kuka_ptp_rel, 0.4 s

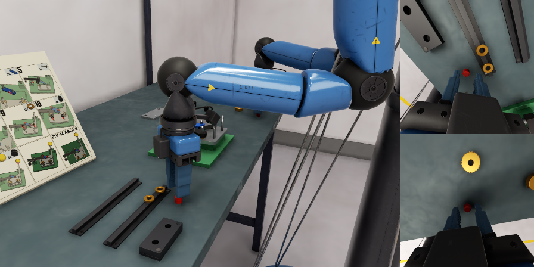R joints 28 -16 111 0 -95 -28, 304 -335 30, 0 0 -100, 0 -100 0, 32. L joints 22 -18 114 0 -96 33, 304 304 38, 0 -1 -100, 82 -58 0, 31. Torso joints 819. Base. Camera 36 795 379, 38 -85 -37, -91 -42 3

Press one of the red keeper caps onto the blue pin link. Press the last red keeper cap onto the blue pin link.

R: PTP_REL {A1 0.00, A2 0.10, A3 -1.97, A4 0.00, A5 1.86, A6 0.00}
L: PTP_REL {A1 0.13, A2 -0.01, A3 -2.64, A4 -0.01, A5 2.65, A6 -0.14}
